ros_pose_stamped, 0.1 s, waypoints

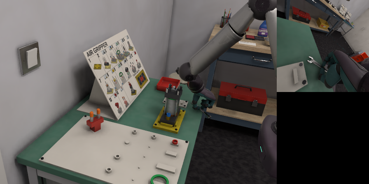R 382 -186 -9, 0 0 -100, -73 -68 0, 1, tips 18 34 106, 19 56 108, 7 44 65, -10 42 57, -22 42 52. Base. Camera 344 881 588, 27 -85 -46, -94 -33 6
pose: {position: {x: 0.3825, y: -0.1859, z: -0.0092}, orientation: {x: 0.918, y: -0.397, z: 0.002, w: 0.000}}
gripper: {position: 0.0006}
thumb: {thumb_x: 0.0178, thumb_y: 0.0342, thumb_z: 0.1063}
index: {index_x: 0.0188, index_y: 0.0557, index_z: 0.1080}
middle: {middle_x: 0.0067, middle_y: 0.0440, middle_z: 0.0646}
ring: {ring_x: -0.0104, ring_y: 0.0416, ring_z: 0.0574}
little: {little_x: -0.0216, little_y: 0.0417, little_z: 0.0519}
base: {forward: 0.0000, left: 0.0000, turn_left: 0.000}

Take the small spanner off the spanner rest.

pose: {position: {x: 0.3830, y: -0.1865, z: -0.0087}, orientation: {x: 0.918, y: -0.397, z: 0.002, w: 0.000}}
gripper: {position: 0.0082}
thumb: {thumb_x: 0.0177, thumb_y: 0.0283, thumb_z: 0.1072}
index: {index_x: 0.0178, index_y: 0.0626, index_z: 0.1081}
middle: {middle_x: 0.0066, middle_y: 0.0440, middle_z: 0.0656}
ring: {ring_x: -0.0104, ring_y: 0.0417, ring_z: 0.0584}
little: {little_x: -0.0214, little_y: 0.0412, little_z: 0.0528}
base: {forward: 0.0002, left: 0.0001, turn_left: 0.000}
